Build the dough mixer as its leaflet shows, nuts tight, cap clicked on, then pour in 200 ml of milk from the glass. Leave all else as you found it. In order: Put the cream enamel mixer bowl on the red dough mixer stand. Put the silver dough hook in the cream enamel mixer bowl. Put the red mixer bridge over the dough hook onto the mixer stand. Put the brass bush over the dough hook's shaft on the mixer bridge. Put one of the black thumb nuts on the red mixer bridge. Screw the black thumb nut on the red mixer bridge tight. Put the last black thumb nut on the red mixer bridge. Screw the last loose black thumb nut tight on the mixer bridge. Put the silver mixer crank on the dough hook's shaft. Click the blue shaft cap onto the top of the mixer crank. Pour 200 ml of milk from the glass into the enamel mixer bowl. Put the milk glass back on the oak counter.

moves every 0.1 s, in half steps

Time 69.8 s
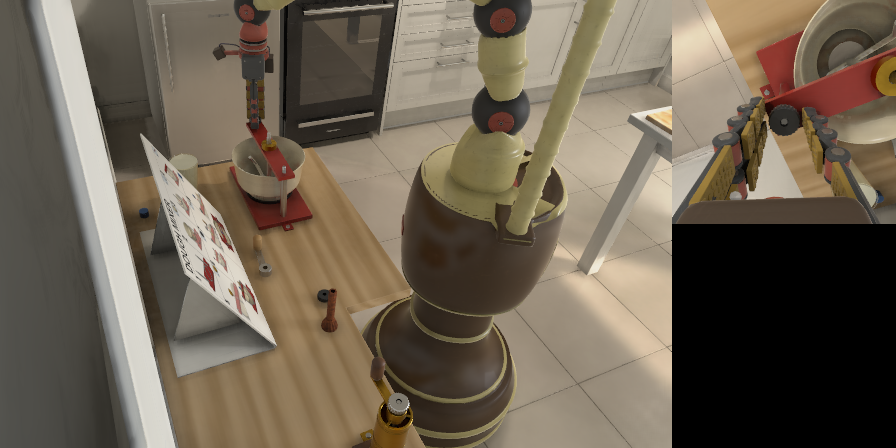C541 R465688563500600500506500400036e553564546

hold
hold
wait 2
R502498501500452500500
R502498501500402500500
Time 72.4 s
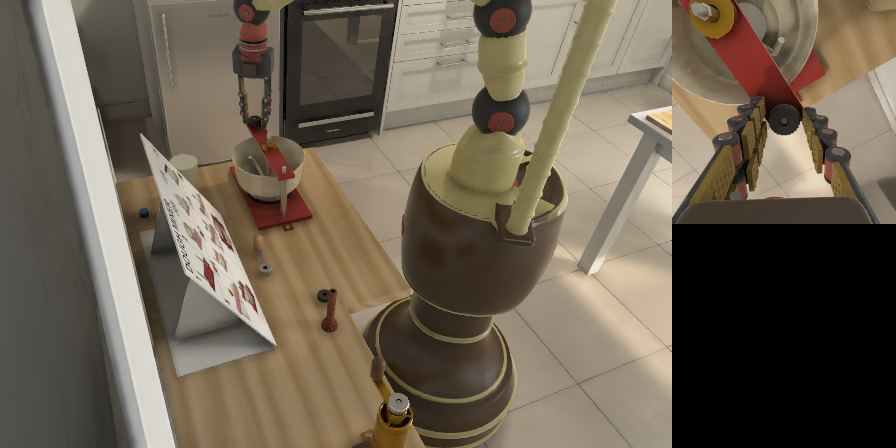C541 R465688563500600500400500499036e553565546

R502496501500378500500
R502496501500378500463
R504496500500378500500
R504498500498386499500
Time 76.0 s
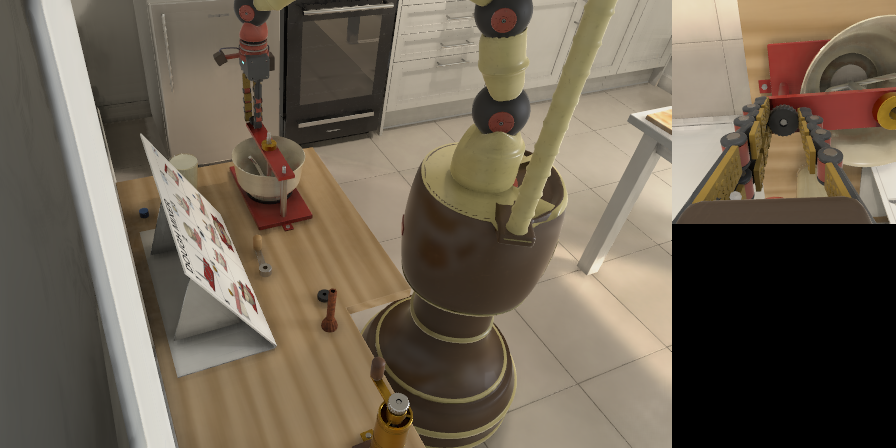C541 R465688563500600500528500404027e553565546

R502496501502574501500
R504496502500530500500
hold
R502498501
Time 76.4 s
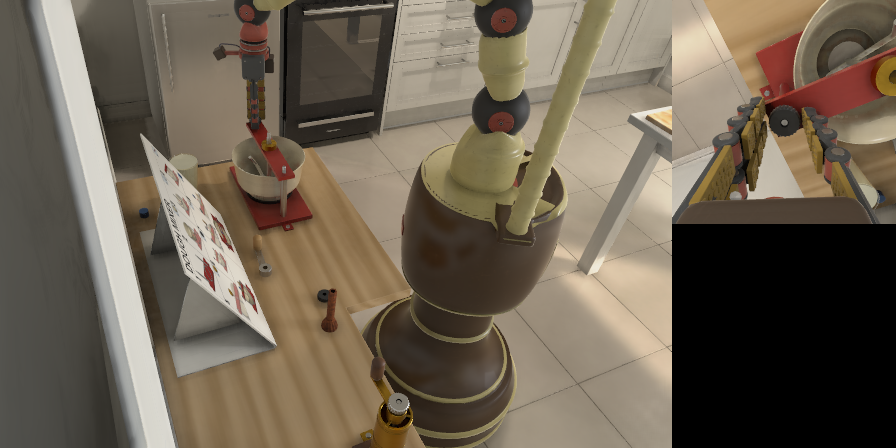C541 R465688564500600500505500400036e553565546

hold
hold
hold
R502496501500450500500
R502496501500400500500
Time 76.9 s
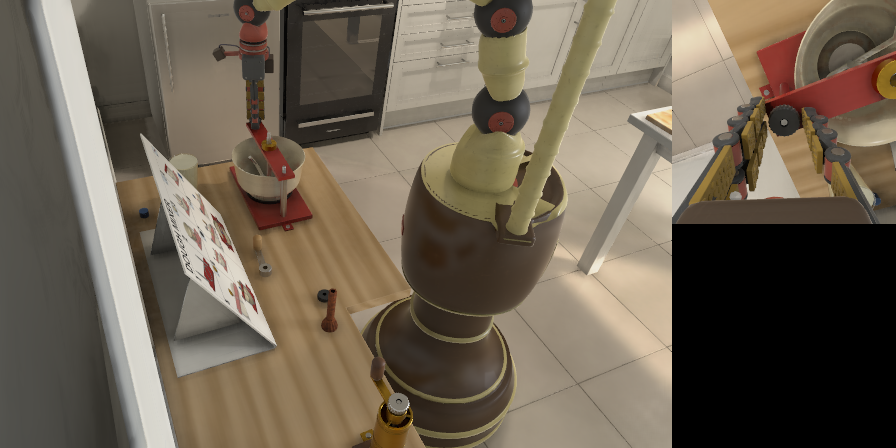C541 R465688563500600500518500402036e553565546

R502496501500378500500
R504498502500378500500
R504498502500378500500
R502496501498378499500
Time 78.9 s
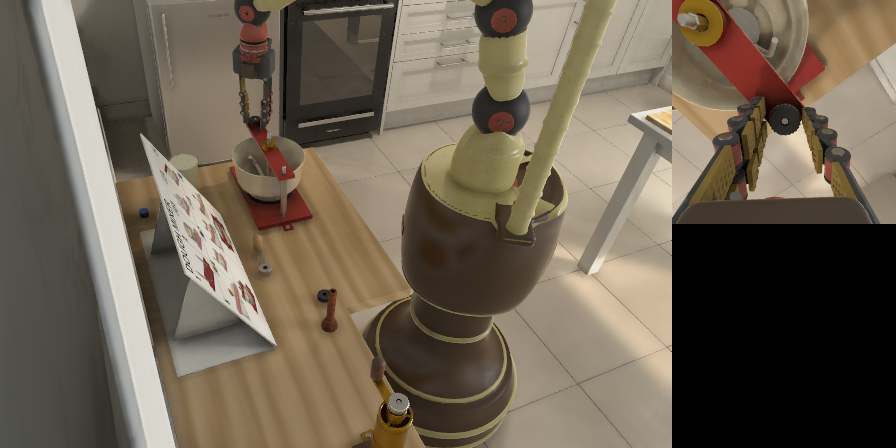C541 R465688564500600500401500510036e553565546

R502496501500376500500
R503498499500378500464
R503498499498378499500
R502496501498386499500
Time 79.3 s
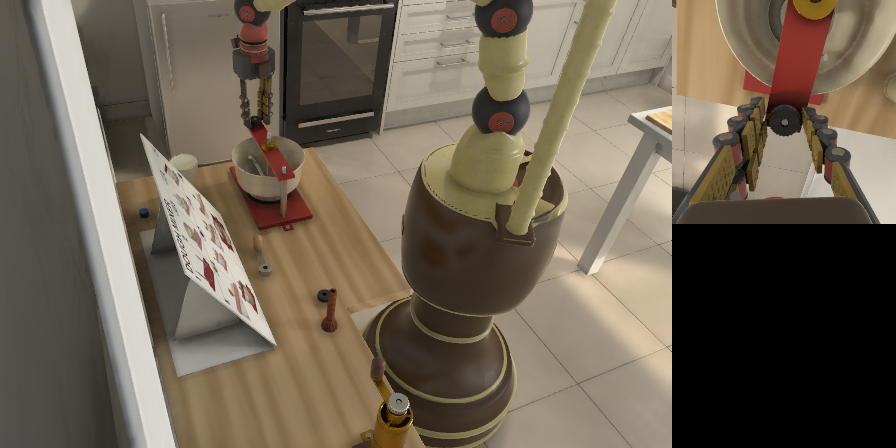C541 R465688563500600500430500429036e553565546

R502496501500428500500
R502496501500472500500
hold
hold
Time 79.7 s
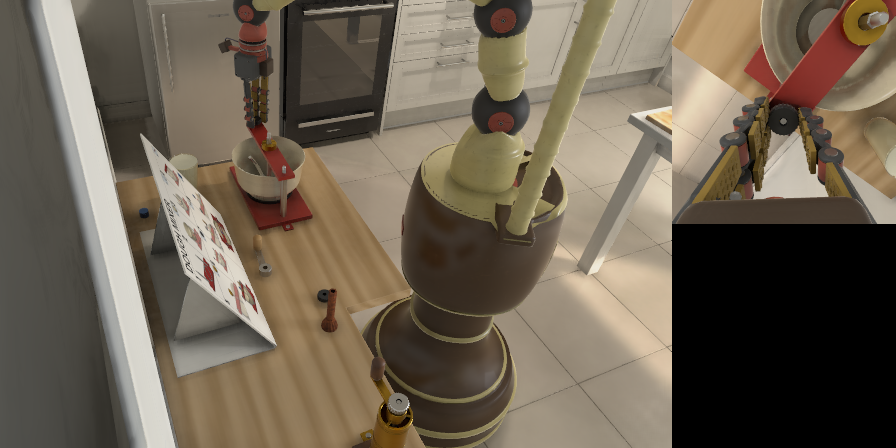C541 R465688563500600500456500410027e553565546

Re488494501
hold
hold
hold
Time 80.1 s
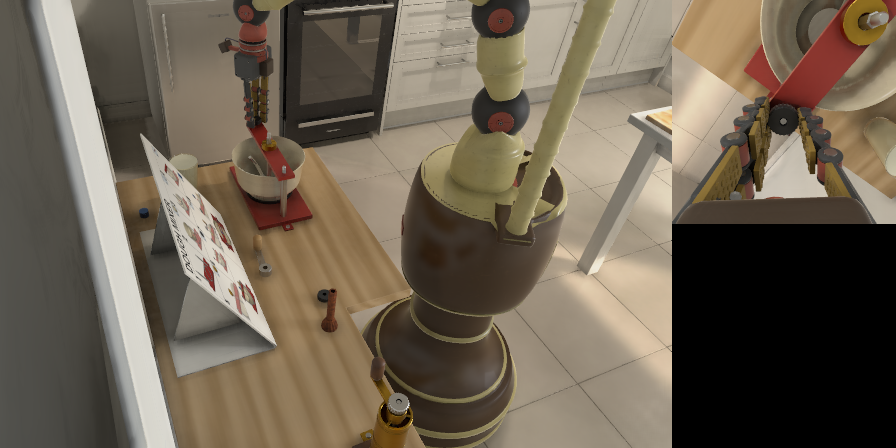C541 R465688563500600500456500410027e553564546

R504498502500550500500
R504498502502600501500
R504498502502622501500
R504498502500624500500
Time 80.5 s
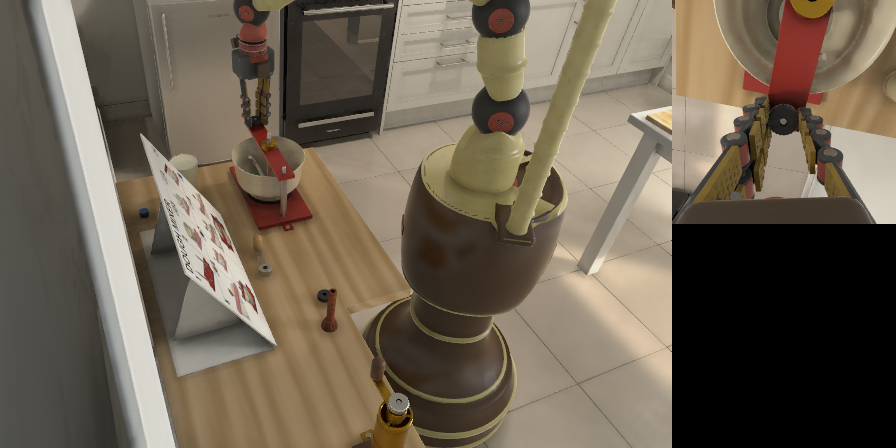C541 R465688563500600501415500447027e553564546

R504498502500624500500
R504498500500624500500
R504498500502624501500
R504498500502624501500
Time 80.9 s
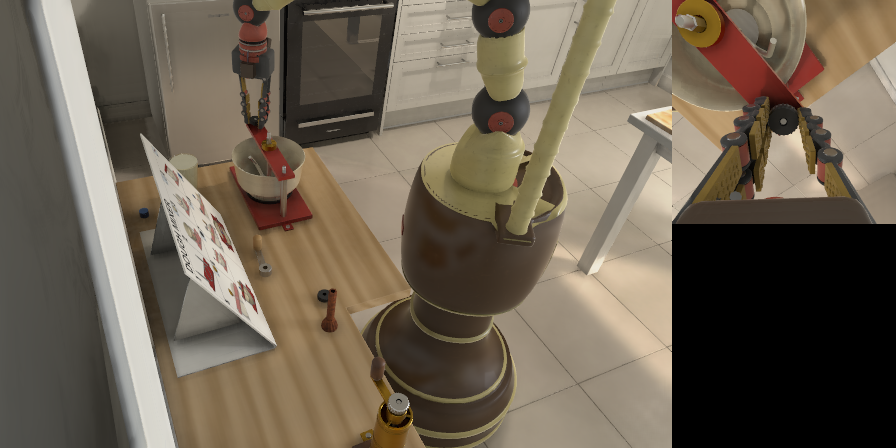C541 R465688564500600500406500533027e553564546

R504498500502622501500
R504498500501622503500
R504498500501622503500
R502498501502624501500
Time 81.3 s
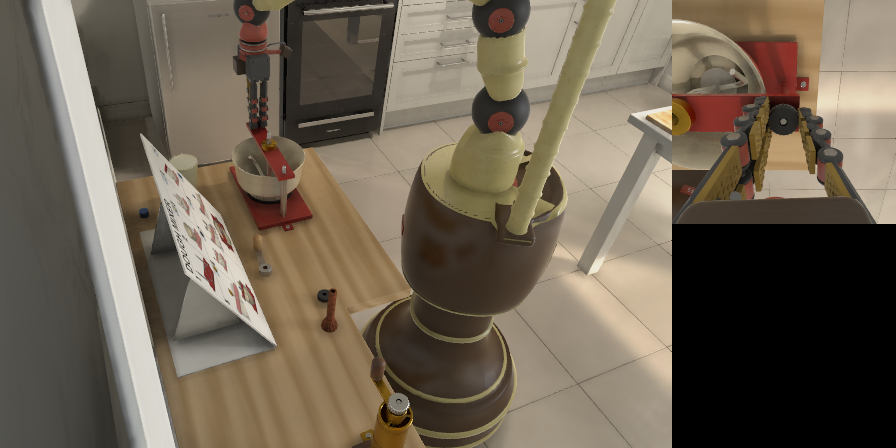C541 R465688564500600500465500594027e553564546

R502498501502624501500
R502498501502622501500
R502498501502622501500
R502498501502622501500
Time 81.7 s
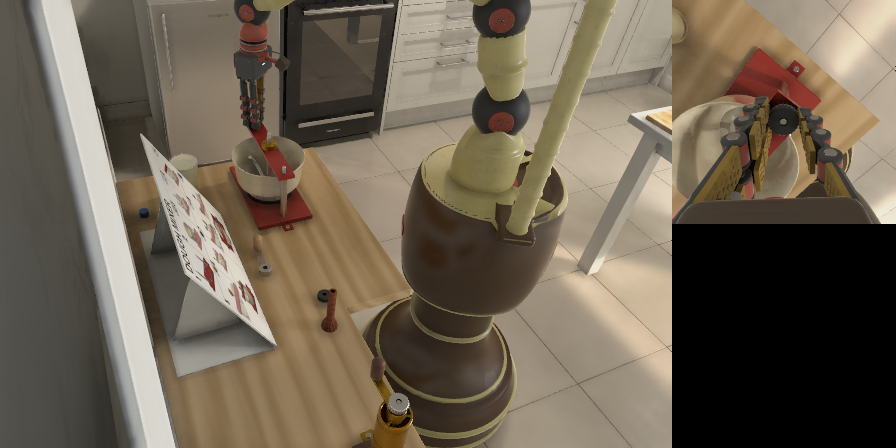C541 R465688563500600500551500586027e553565546

R502498501502622501500
R502498501503622499500
R502498501503624499500
R502498501502624501500
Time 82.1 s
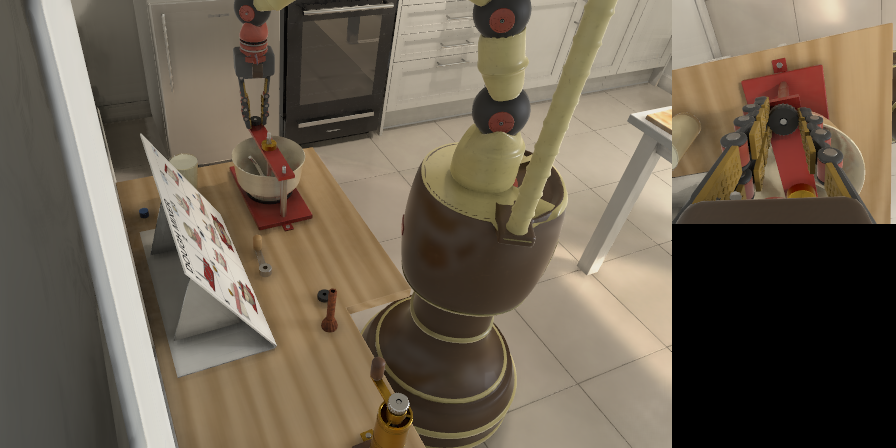C541 R465688563500600500599500514027e553565546

R501498503502622501500
R503498504502622501500
R503498504502622501500
R503498504502622501515
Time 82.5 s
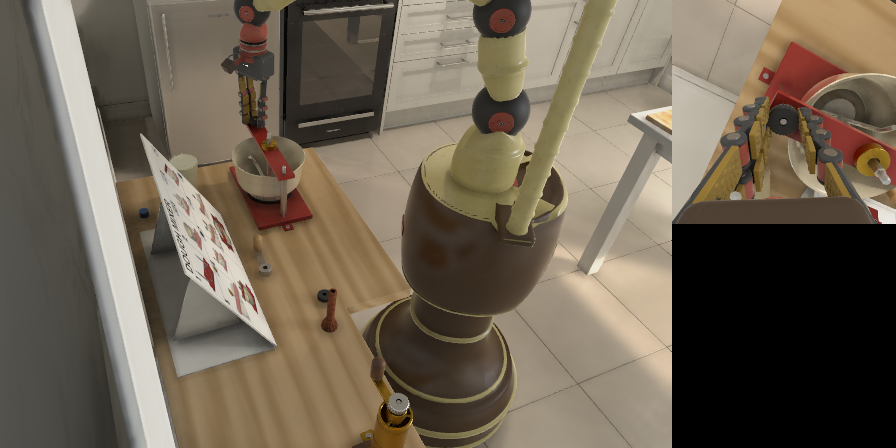C541 R465688563500600500574500433027e553565546

R504498502502622501509
R504498502502616501500
R504498502502574501500
R504498502502528501500
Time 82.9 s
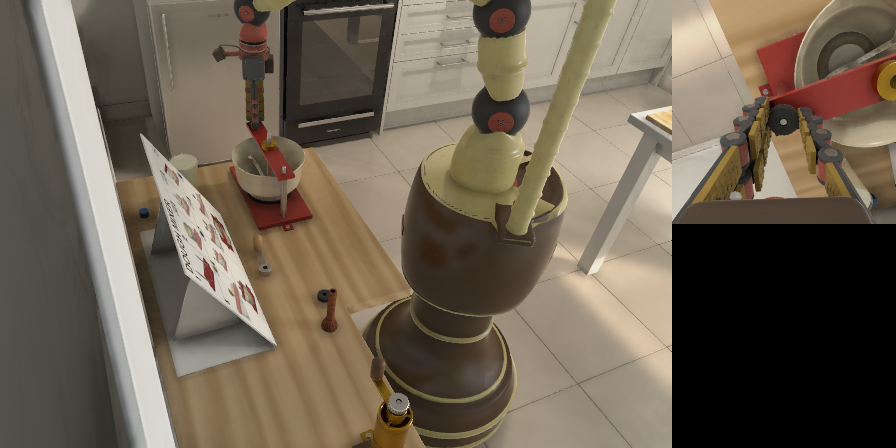C541 R465688563500600500508500400029e553565546

hold
R502496501500500500500
hold
hold
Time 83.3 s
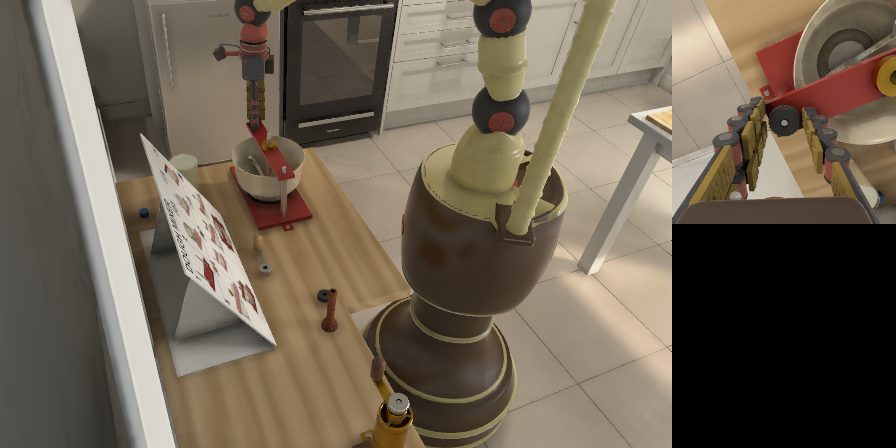C541 R465688564500600500506500400036e553565546

R502498501500452500500
R502496501500404500500
R502496501500382500500
R502496501500380500500
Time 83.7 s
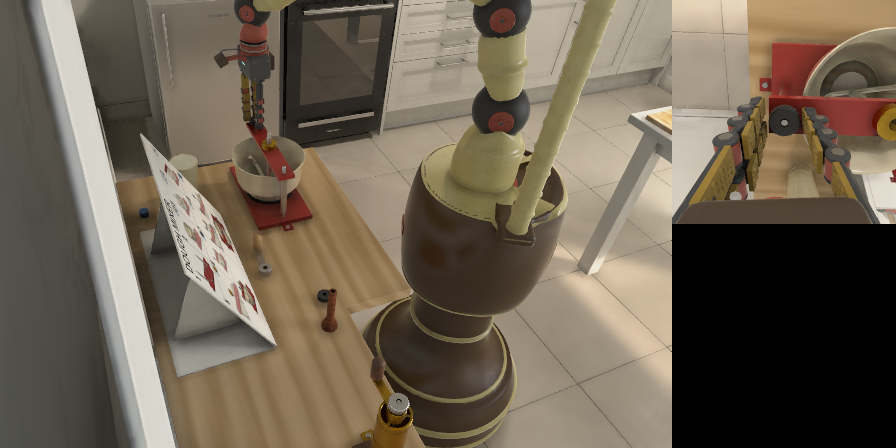C541 R465688564500600500557500418036e553565546

R504498500501380498500
R504498500501382498500
R502498501498382499500
R502496501498380499500
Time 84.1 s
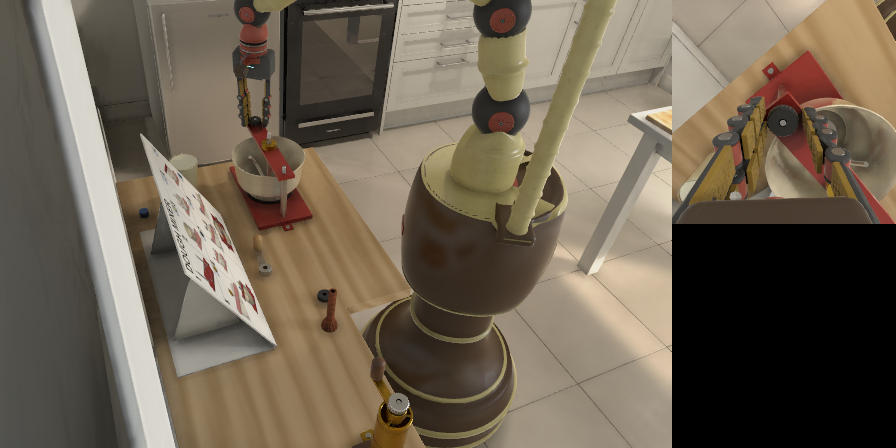C541 R465689563500600501599500490036e553565546

R502496501498380499500
R502496501500382500500
R502498501500382500500
R502498501500382500500
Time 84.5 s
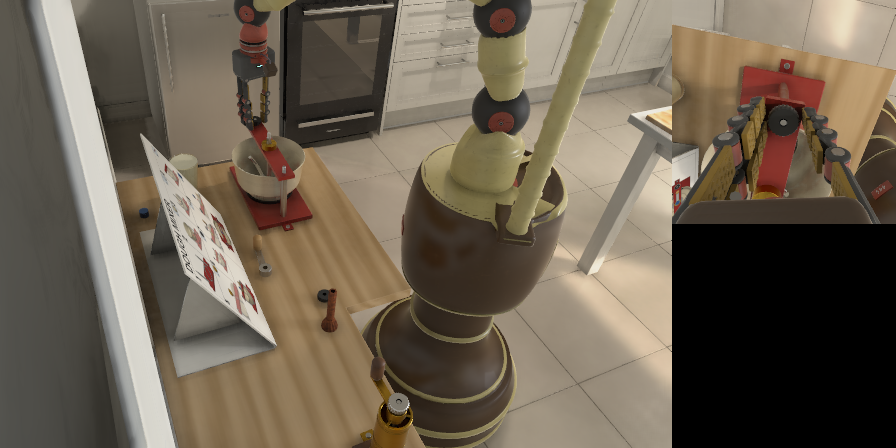C541 R465688563500600501573500569036e553565546

R502496501500380500500
R502496501500380500500
R502496501500382500500
R502498501499382497500
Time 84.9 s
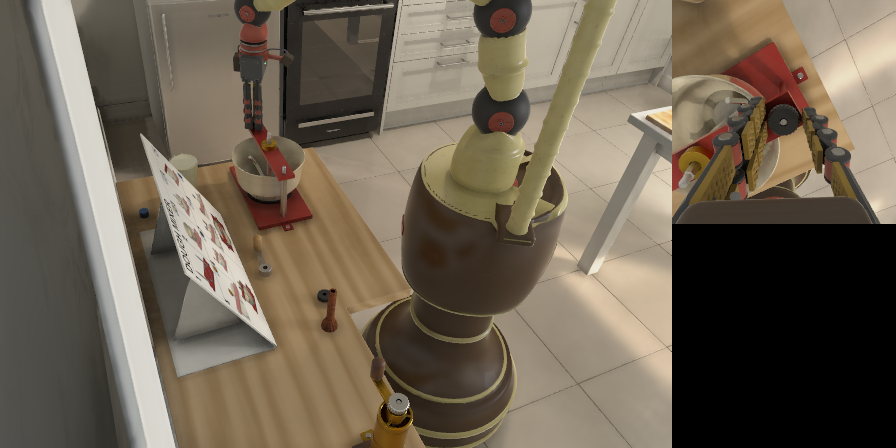C541 R465688563500600500495500600036e553565546

R502498501501380498500
R502498501500380500500
R504496500500382500500
R504496500498382499500
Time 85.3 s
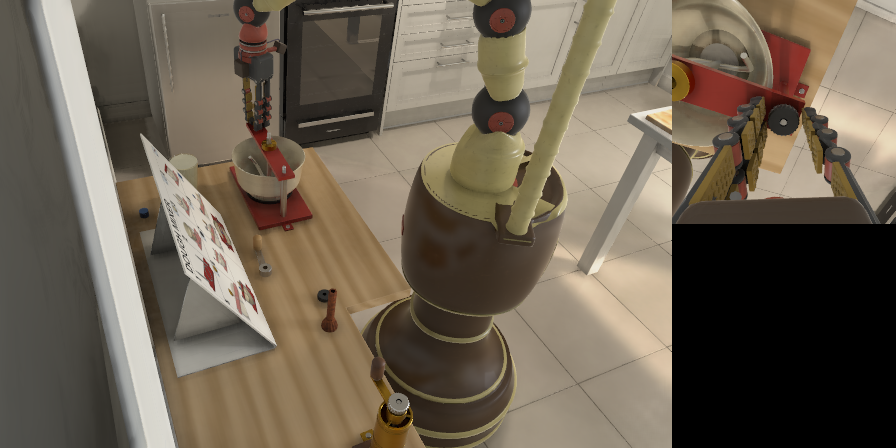C541 R465688564500600501421500561036e553565546

R502496501498380499500
R502498501500380500464
R502498501500382500500
R503496499500390500500
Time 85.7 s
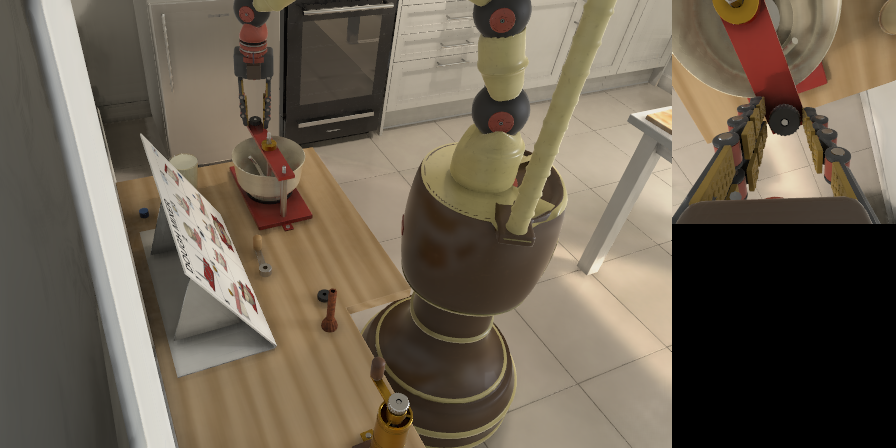C541 R465689563500600501402500479036e553565546

R502496501500430500500
R502496501500472500500
hold
Re490496502
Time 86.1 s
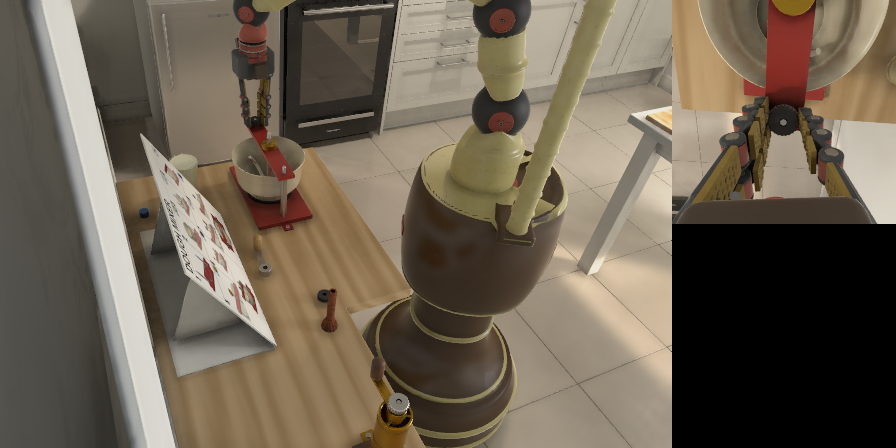C541 R465688563500600501414501449028e553565546

hold
hold
hold
R504496502500548500500
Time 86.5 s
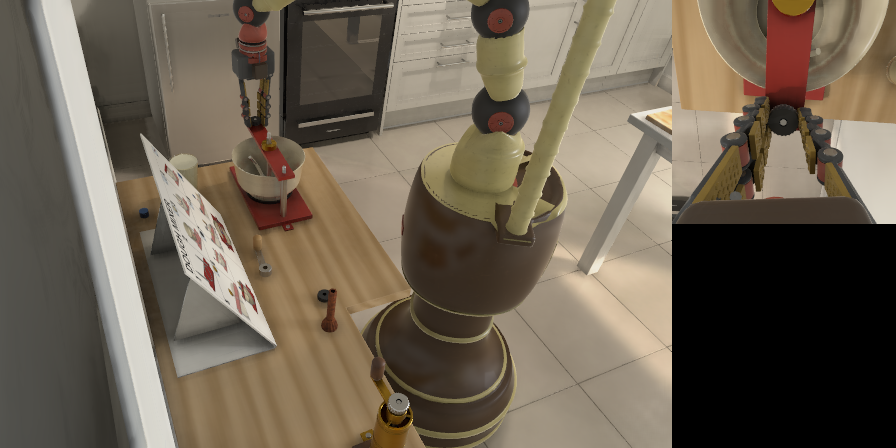C541 R465688563500600501414500449027e553564546

R504496502500594500500
R504496502499616502500
R504496502501618503500
R504496502502618501500
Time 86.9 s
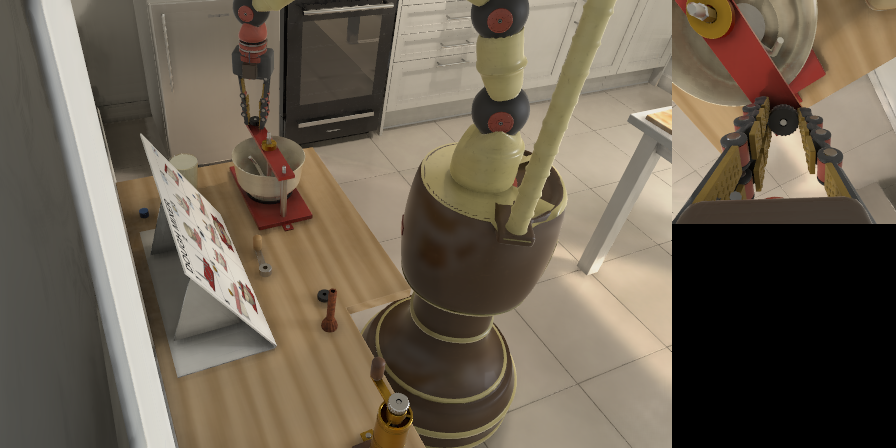C541 R465688563500600500402500521027e553564546

R504496502502618501500
R504496500502618501500
R504498500502616501500
R504498500502616501500
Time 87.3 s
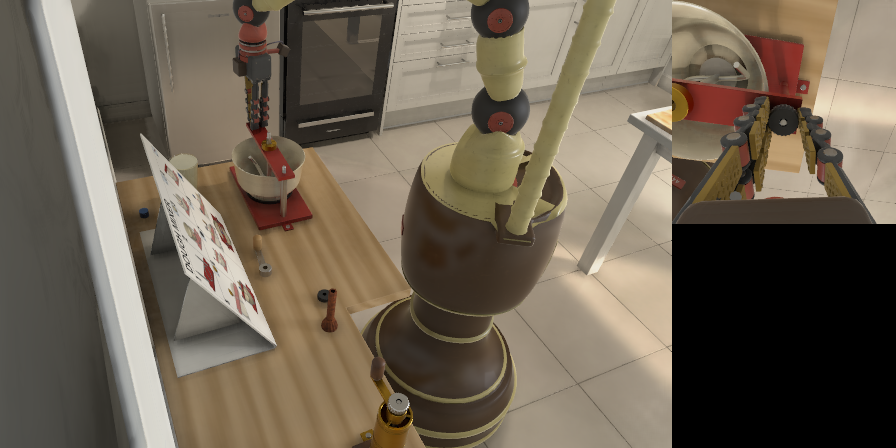C541 R465689564500600500451500587027e553564546

R504498502502618501500
R504498502502618501500
R504498502502616501500
R502498501502616501500
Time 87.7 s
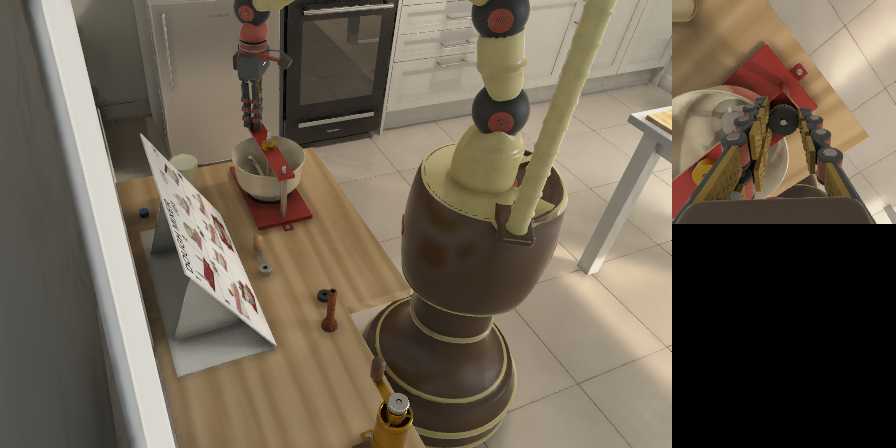C541 R465689564500600499533501594027e553565546

R502498501503616499500
R502498501503618499500
R502498501503618499500
R502498501503618499500
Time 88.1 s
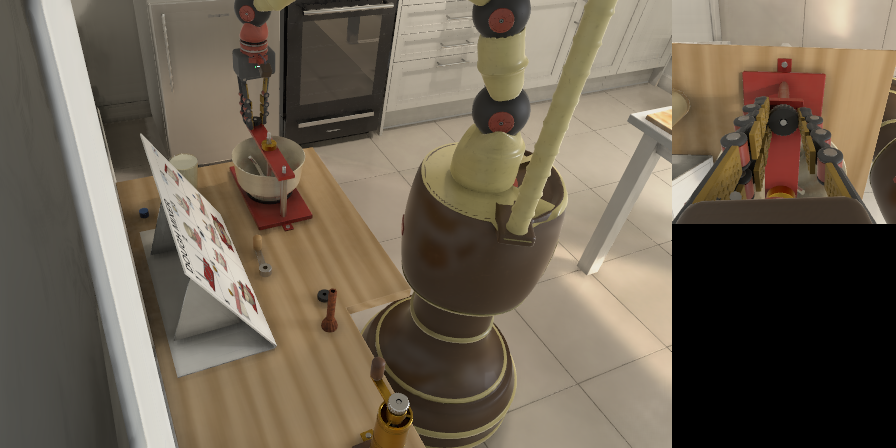C541 R465689563500600499593501538027e553565546

R502498501503618499500
R501498503502618501500
R504498502500620500500
R502496501500620500500
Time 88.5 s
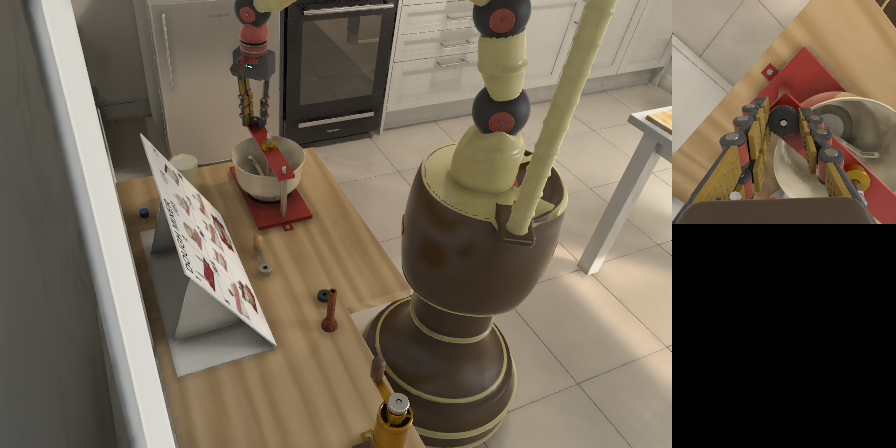C541 R465689563500600500590500457028e553565546

R504498502500618500500
R504496502502610501500
R502496501500598500500
R504496502500580500500
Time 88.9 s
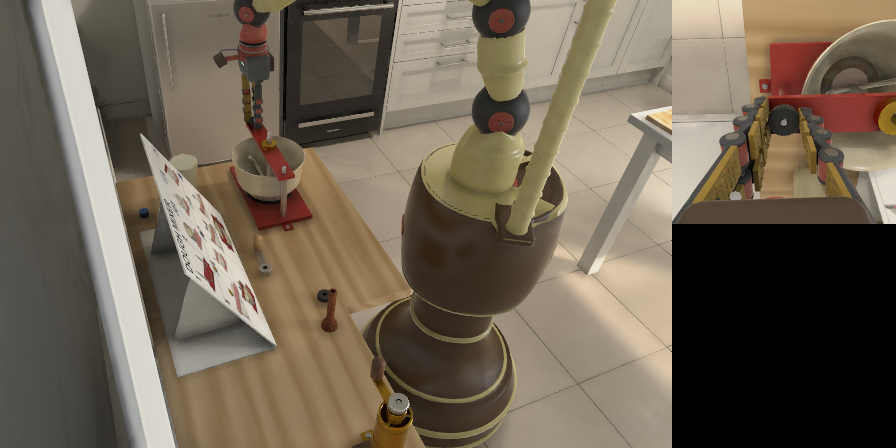C541 R465689563500600500535500406028e553565546

R504496502500562500500
R501496503500536500500
R503496504500516500500
hold
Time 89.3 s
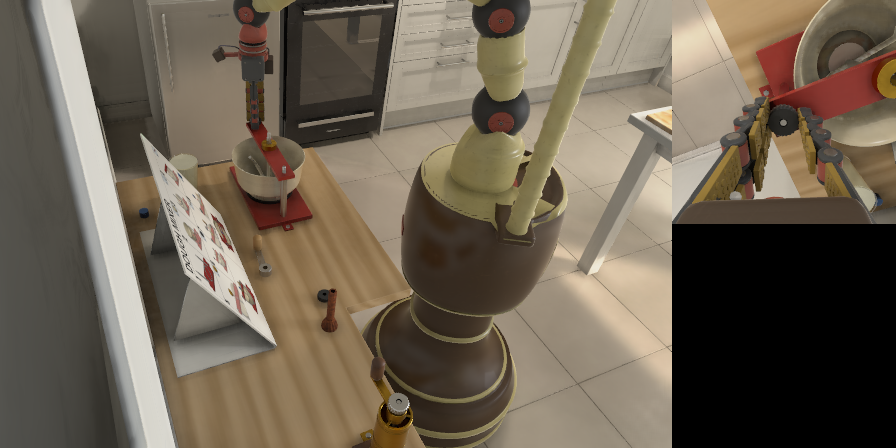C541 R465689563500600500507500400027e553565546

R504496502
R504496502500500500500
hold
hold
hold
R504496502500500500515
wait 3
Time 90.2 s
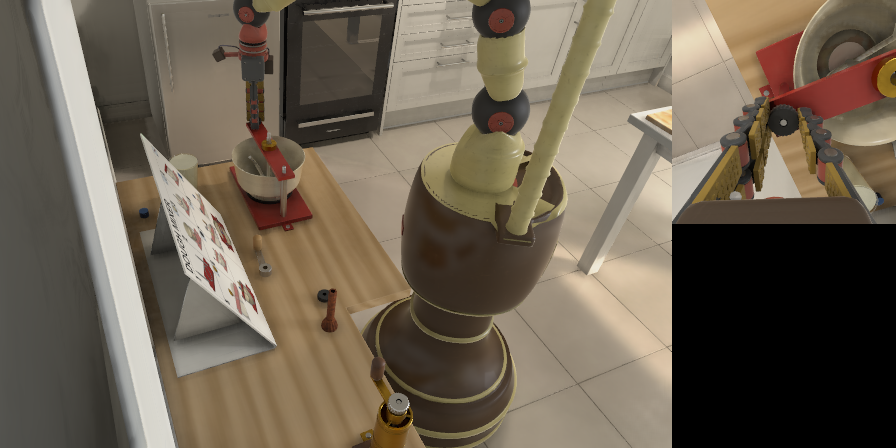C541 R465689563500600500507500400029e553565546

hold
hold
R500498500
hold
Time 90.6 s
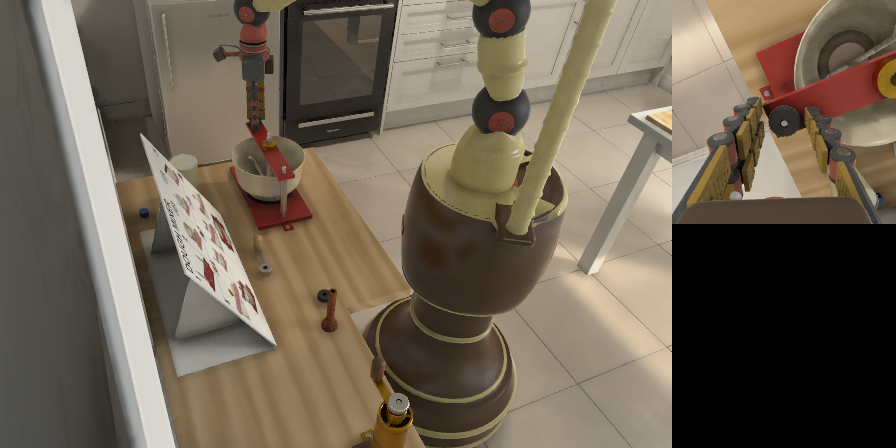C541 R465689563500600500507500400042e553565546

R502496501
R502480501
R504456500500502500508
R507436490500496500500
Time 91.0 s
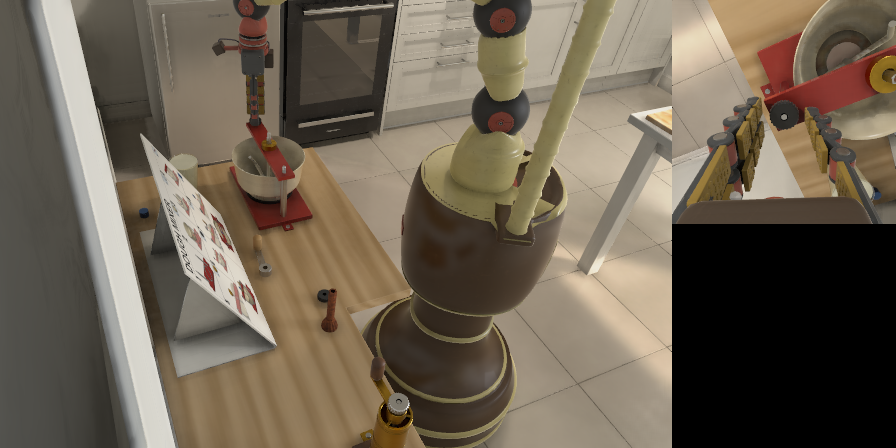C541 R465683563500600500506500400042e554563546

R514428476500486500500
R522436451500476500500
R530448425500468500500
R538470407500460500500
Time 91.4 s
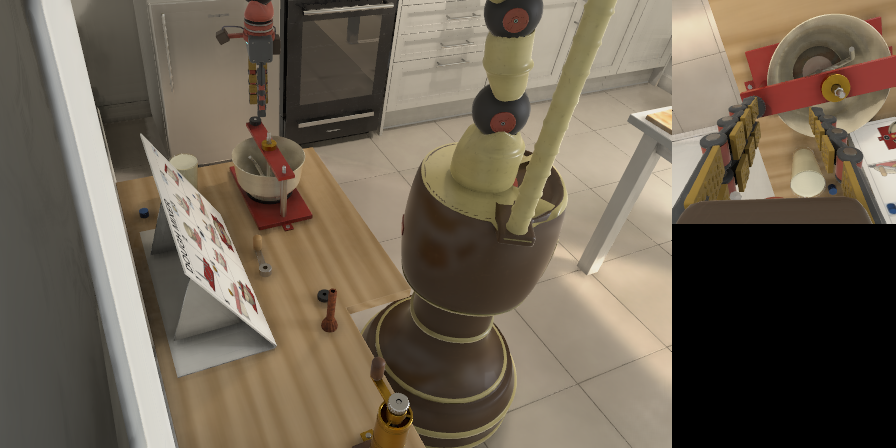C541 R470671551499600501525501403050e563558541

R542486400498454499500
R543500397498450499500
R543508398498448499500
R545512397498446499500
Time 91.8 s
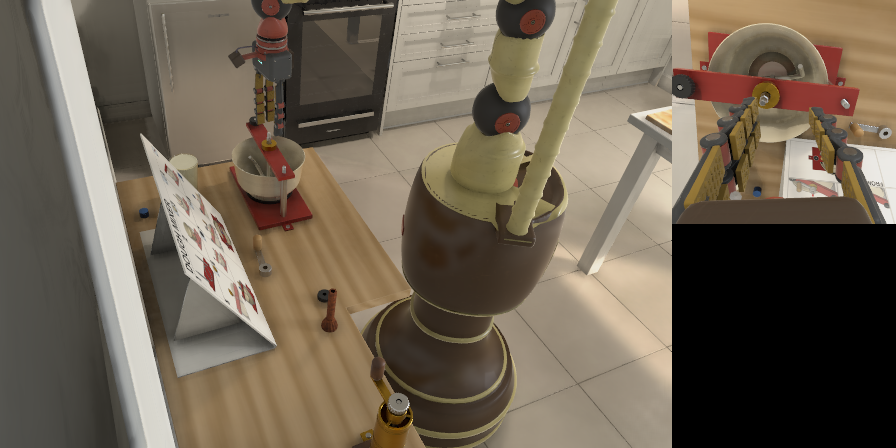C541 R479672530499600501558501419050e572554534

R544514399498442499500
R543514398498440499500
R543514398496440498500
R543516398496438498500
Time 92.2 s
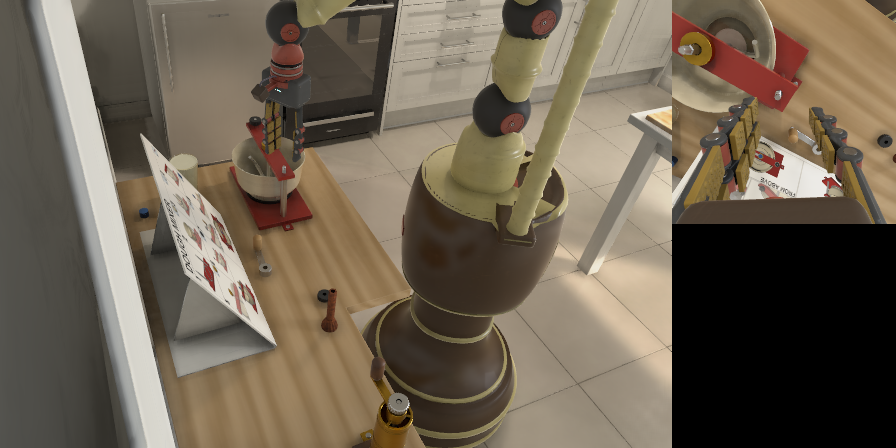C541 R488675508499600501587501451050e577553528

R544516399498438499500
R545516397498438499500
R543514397496438498500
R543514398496440498500
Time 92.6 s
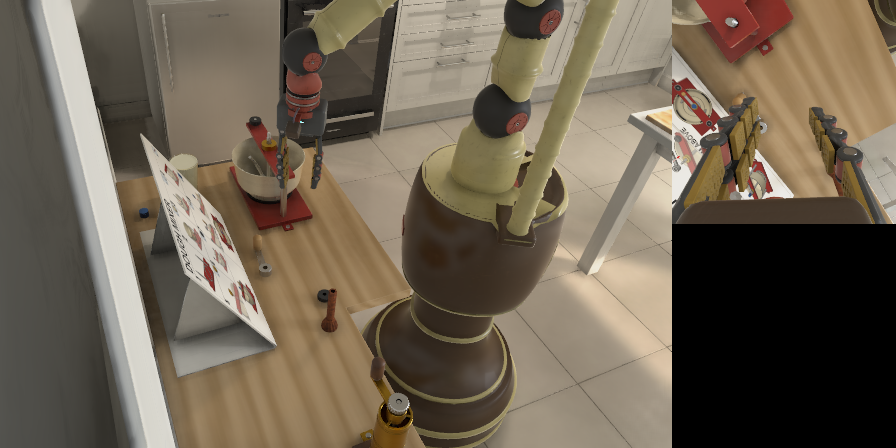C541 R498679487499600501600501494050e579554522

R543518398498442499500
R542526400498442499500
R541534402496444498500
R539548410496448498500
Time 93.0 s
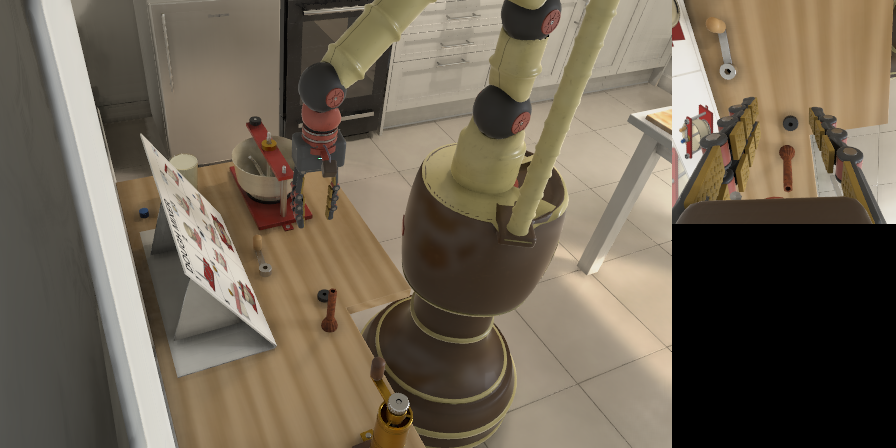C541 R506685466500600500594500534050e578555515

R536560417498450499500
R530576433498454499500
R524586447496458500500
R517586466496466500500
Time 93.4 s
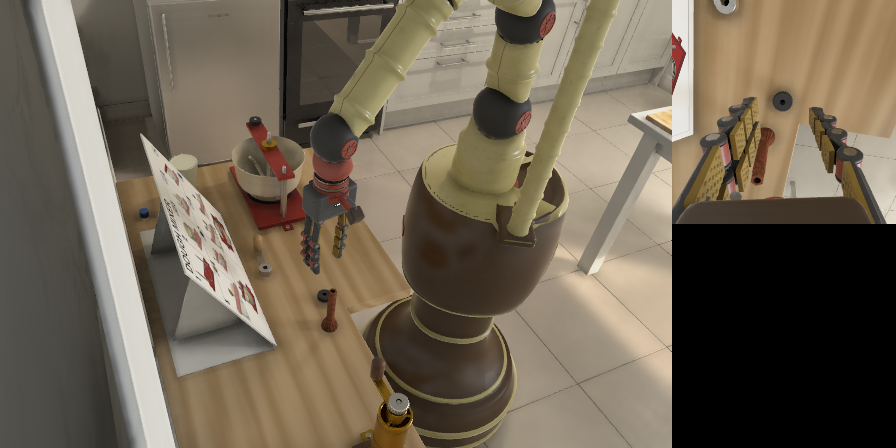C541 R512702453500600500578500562050e572561504

R510576480497474501500
R506558492497486501500
R504540497
R502520501
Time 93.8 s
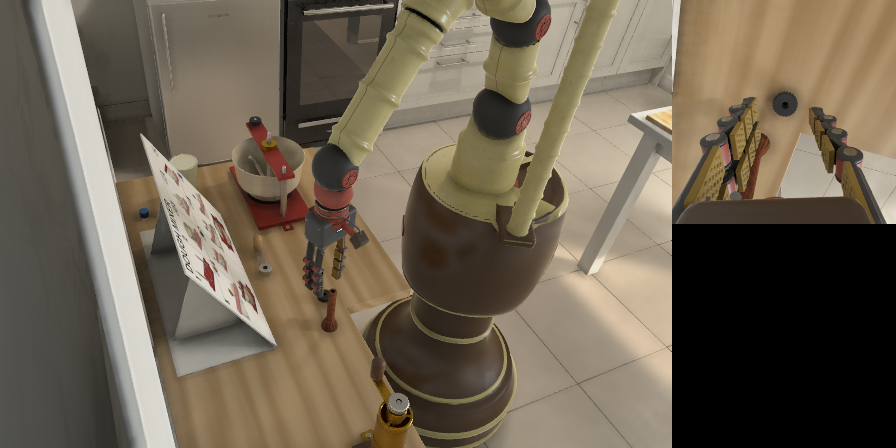C541 R513713451500600500572500569050e567567498

R501506503
R501498503500500500500
hold
R502498501
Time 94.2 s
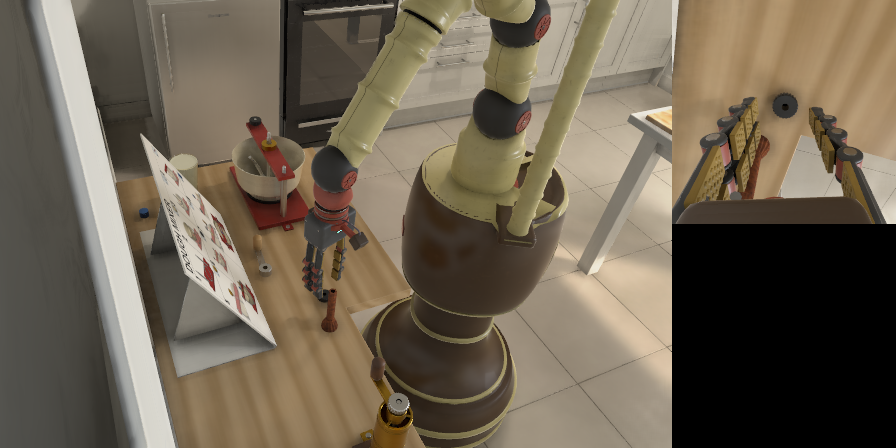C541 R513714451500600500572500569050e567567498

hold
hold
R504510502
R505526503
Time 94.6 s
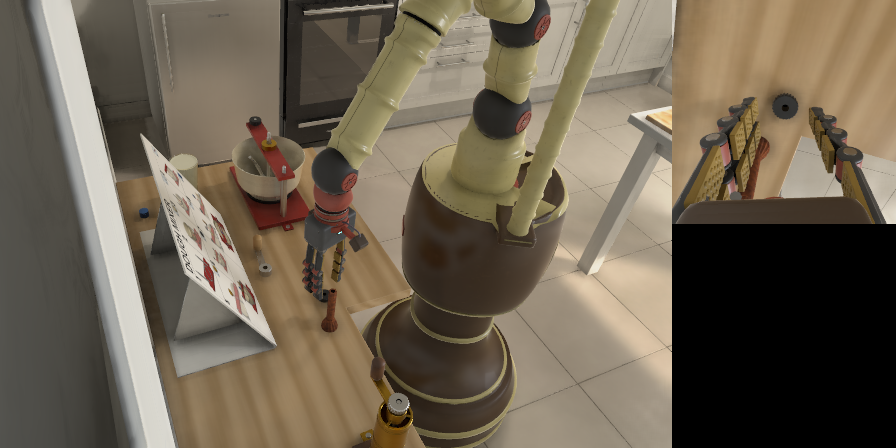C541 R513716451500600500573500569050e566568498

R505538503
R503536504499500502460
R501528503499500502460
R504518502500500500460
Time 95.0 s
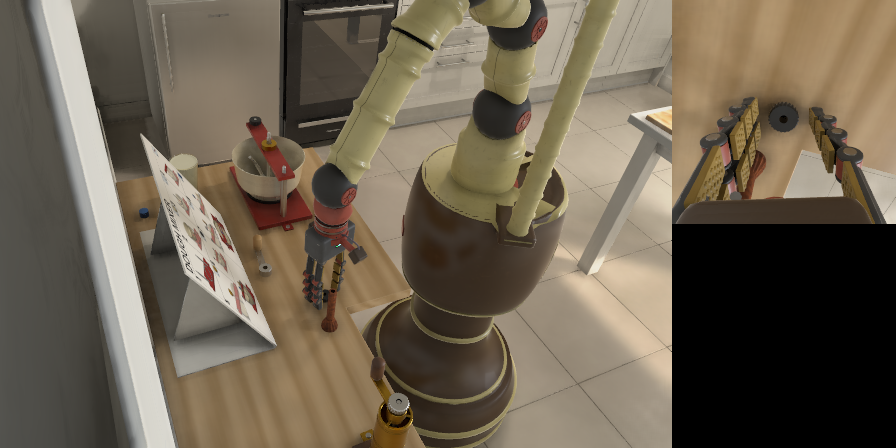C541 R513723451500600500573500569050e563572495

R502508501
R502500501500500500460
R501496503499500502460
R502496501499500502465
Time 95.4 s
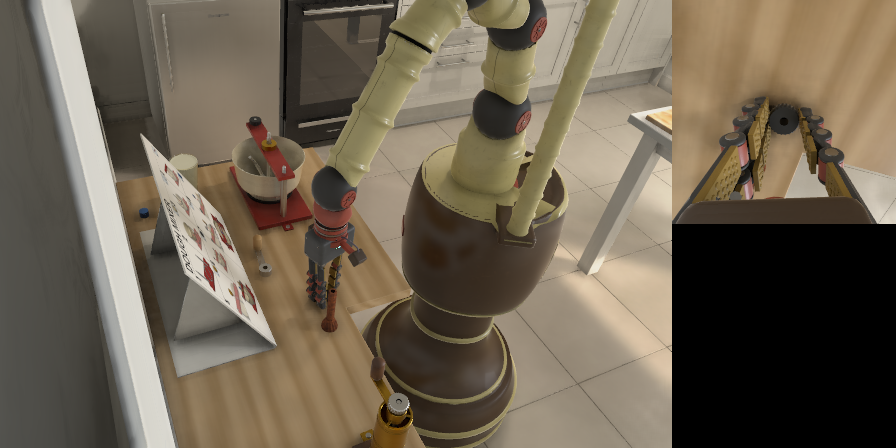C541 R513724451500600500572501569028e562572494

hold
R502496501
hold
hold
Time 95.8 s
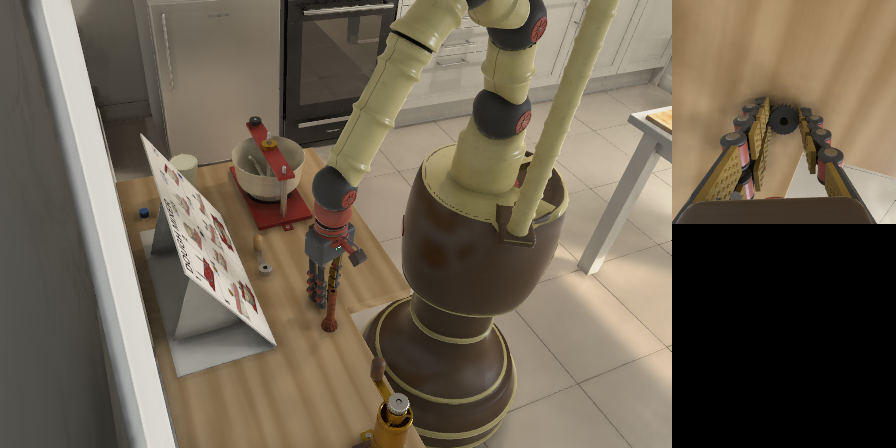C541 R513724451499600500572501569027e562572494

R503476504
R501454507500494500500
R495432520500474500500
R491426533500452500500
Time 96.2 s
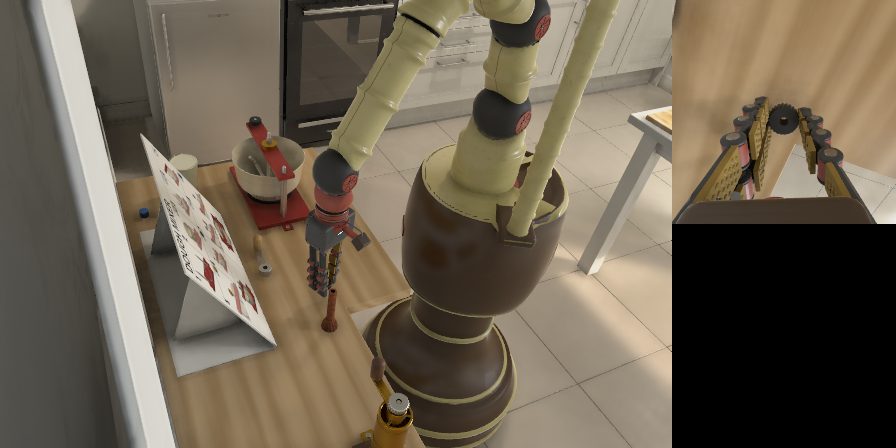C541 R513715454499600499563501577027e566568498

R482428547500436500500
R478438558501428498500
R476450564503424499500
R477458562502422501500
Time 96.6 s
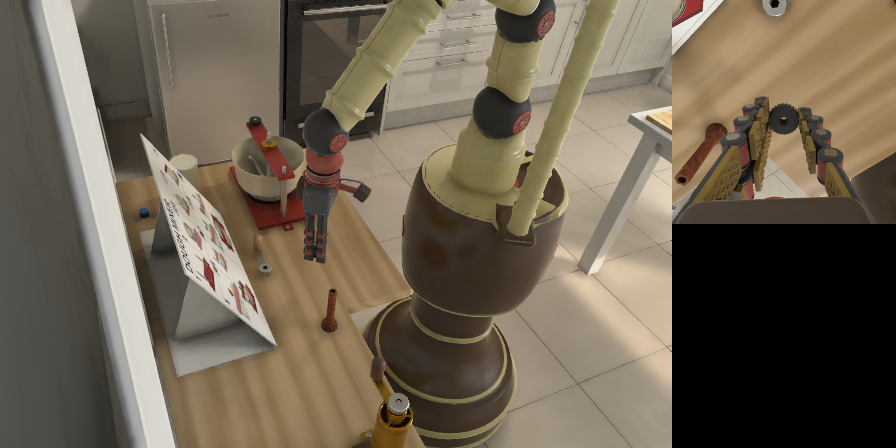C541 R508703465500600499516501599027e570562508

R479464561502422501500
R479466561502424501500
R479466561502424501500
R478468558502424501500
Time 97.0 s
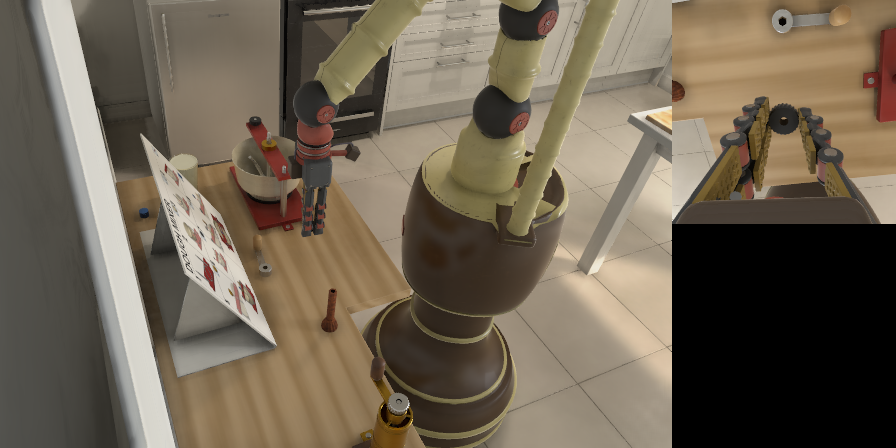C541 R503696477500600499461501592027e572559515

R478468558502424501500
R480468559502424501500
R480466559502424501500
R480466559502424501500
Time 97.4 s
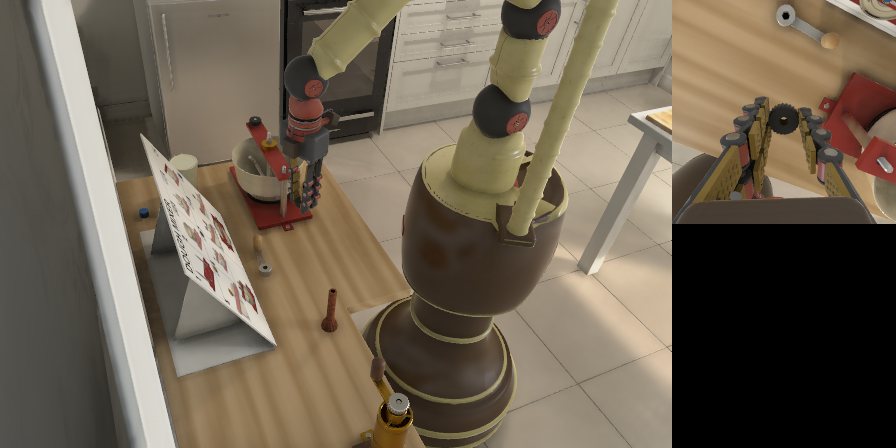C541 R498690489500600499419501558027e574557520

R477464562502424501500
R478464565500424500500
R475464570500424500500
R474464572502426501500
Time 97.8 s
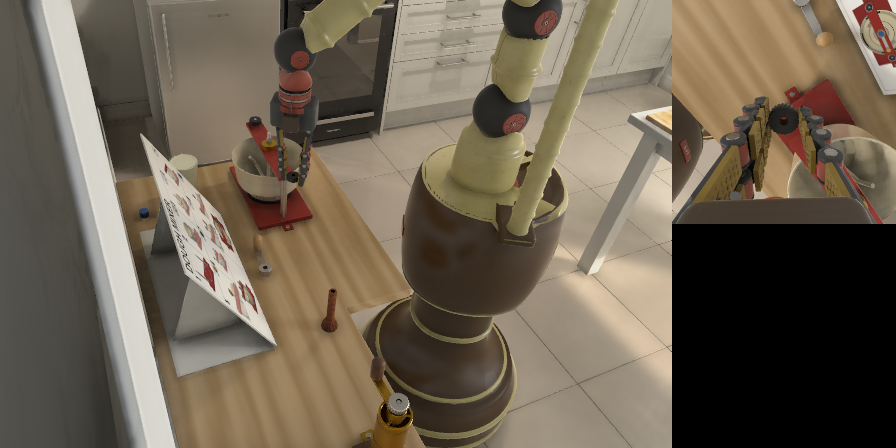C541 R492683503500600499400501507027e575555525

R476470568502438501500
R480480559502452501500
R485496544502470501500
R491508527
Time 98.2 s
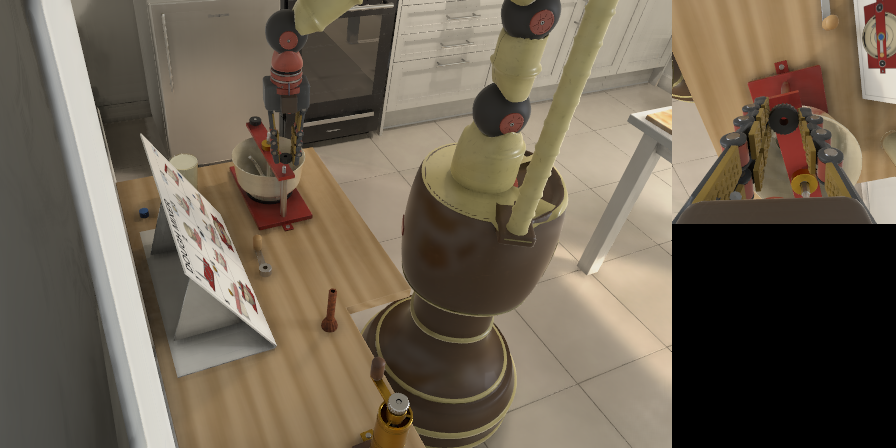C541 R487681514500600499403500477027e574555529

R498508513
R503502504500500500500
hold
hold
hold
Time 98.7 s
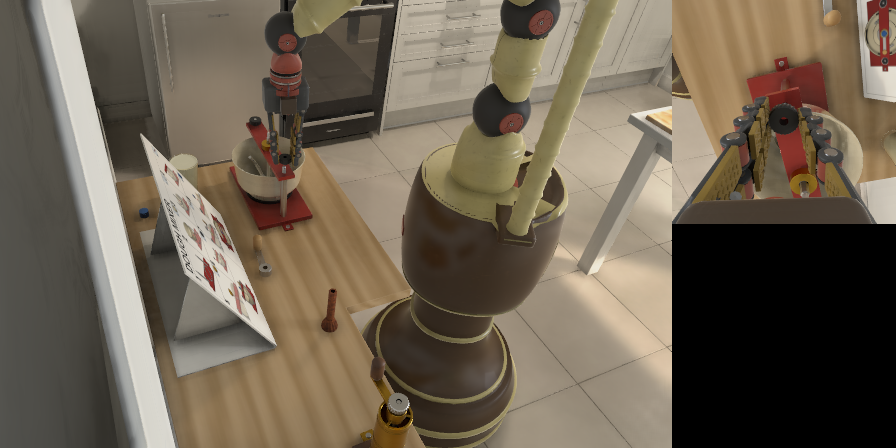C541 R487682514500600500403500477027e573555529

R499502502
R497504501
R500508500
R502508501
